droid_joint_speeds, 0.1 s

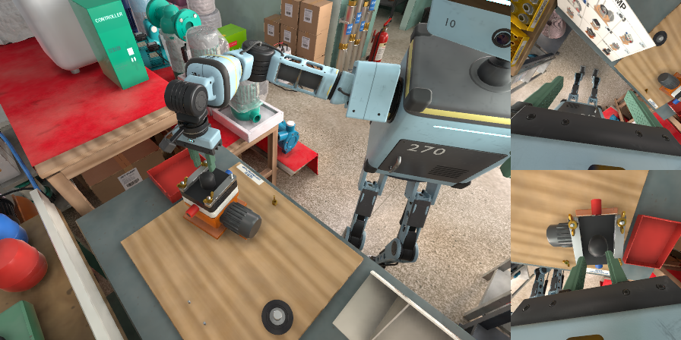R joints 47 103 -18 87 102 -98 1, 346 -642 248, 0 1 -100, -13 -99 -1, 36. L joints 150 0 -81 59 121 -115 69, 432 -21 480, 0 0 -100, 0 -100 0, 110. Torso joints 448. Base. Camera 782 -348 772, -64 -22 -74, -28 96 -3

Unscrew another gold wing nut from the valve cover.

[-1.15, -0.06, 1.10, -0.67, -0.02, 0.02, -0.26, 0.68, 0.09, -0.03, 0.03, -0.06, 0.01, -0.05, -0.01, 0.00, -0.020, 0.000, 0.000, 0.00]
